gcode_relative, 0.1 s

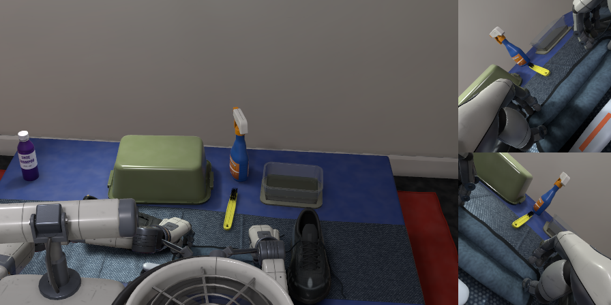R 459 -377 42, 30 4 -95, 95 12 30, 28, tips 16 26 124, 21 66 126, 4 70 126, -14 70 123, -30 71 111. L 464 -186 40, 27 -12 -96, -87 39 -30, 27, tips 15 -26 124, 21 -67 127, 4 -69 125, -13 -68 123, -30 -70 111. Camera -822 -350 1277, 82 3 -58, 6 -100 2

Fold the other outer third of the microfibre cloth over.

T1 G91 G1 X-0.4 Y0.3 Z0.9 A-0.1 B0.6 C0.0 S52.0
T1 M100 (index) 0.1 1.5 0.2
T1 M100 (middle) 0.0 3.0 0.4
T1 M100 (ring) 0.2 1.3 0.2
T2 G91 G1 X0.0 Y-0.1 Z0.8 A0.3 B0.6 C0.0 S52.8
T2 M100 (index) 0.0 3.7 0.2
T2 M100 (middle) 0.0 -4.7 0.4
